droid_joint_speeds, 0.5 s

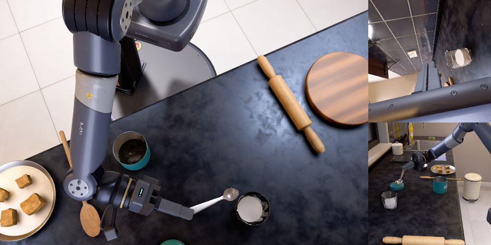R joints 85 61 65 -96 -82 -43, 331 -550 169, 98 4 -17, -16 -14 -98, 1. Torso joints 530. Camera 334 -581 899, -10 28 -95, 94 34 0

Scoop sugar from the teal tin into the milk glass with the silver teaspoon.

[-0.28, 0.05, -0.37, -0.33, 0.21, 0.06, 1.00, 0.000]
